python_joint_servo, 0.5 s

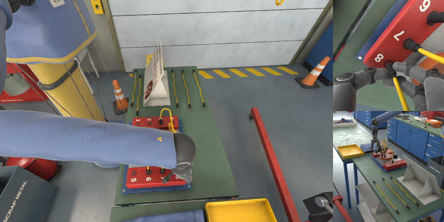R joints 72 57 -93 75 -65 11 -33, 789 -505 86, -1 29 -96, -77 61 19, 0, tips 0 -12 159, 15 18 164, -15 0 157. Torso joints 941. Base. Camera 793 -788 808, -13 65 -75, 98 18 -1
arm.servo_j([1.253, 0.987, -1.624, 1.306, -1.132, 0.189, -0.574])
arm.gripper.move(0.000)
arm.move_thumb(0.000, -0.012, 0.159)
arm.move_index(0.015, 0.018, 0.164)
arm.move_middle(-0.015, 0.000, 0.157)
torso.move(0.941)
base.move(0.000, 0.000, 0.000)

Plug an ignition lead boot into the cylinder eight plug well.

arm.servo_j([1.245, 0.968, -1.629, 1.274, -1.135, 0.202, -0.584])
arm.move_thumb(0.000, 0.006, 0.147)
arm.move_index(0.015, -0.007, 0.151)
arm.move_middle(-0.015, -0.008, 0.152)
